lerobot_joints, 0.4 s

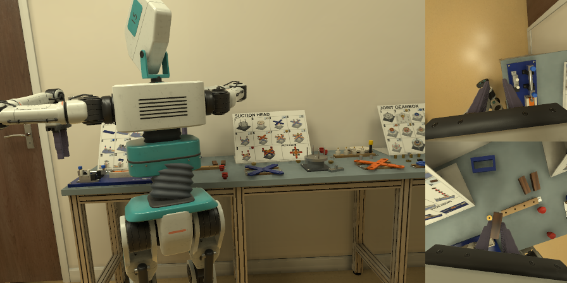R joints 96 40 -90 113 -84 92 -60, 408 -148 150, 0 0 -100, -74 -67 0, 24. L joints 82 93 -70 126 -82 99 -74, 311 403 168, 0 0 -100, 95 -31 0, 38. Torso joints 364. Base. Camera -1137 151 434, 94 -28 -18, -30 -95 -5
{"right_j1.pos": 96.3, "right_j2.pos": 40.4, "right_j3.pos": -89.7, "right_j4.pos": 112.6, "right_j5.pos": -84.0, "right_j6.pos": 92.3, "right_j7.pos": -59.9, "right_grip.pos": 19, "left_j1.pos": 81.7, "left_j2.pos": 92.9, "left_j3.pos": -69.5, "left_j4.pos": 126.1, "left_j5.pos": -82.4, "left_j6.pos": 99.4, "left_j7.pos": -74.4, "left_grip.pos": 30, "t1.pos": 363.7, "forward.pos": 0.0, "left.pos": 0.0, "turn_left.pos": 0.0}

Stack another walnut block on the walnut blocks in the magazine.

{"right_j1.pos": 96.8, "right_j2.pos": 32.1, "right_j3.pos": -89.2, "right_j4.pos": 111.0, "right_j5.pos": -83.1, "right_j6.pos": 91.8, "right_j7.pos": -38.3, "right_grip.pos": 0, "left_j1.pos": 81.7, "left_j2.pos": 92.9, "left_j3.pos": -69.5, "left_j4.pos": 126.1, "left_j5.pos": -82.4, "left_j6.pos": 99.3, "left_j7.pos": -74.4, "left_grip.pos": 30, "t1.pos": 363.7, "forward.pos": 0.0, "left.pos": 0.0, "turn_left.pos": 0.0}
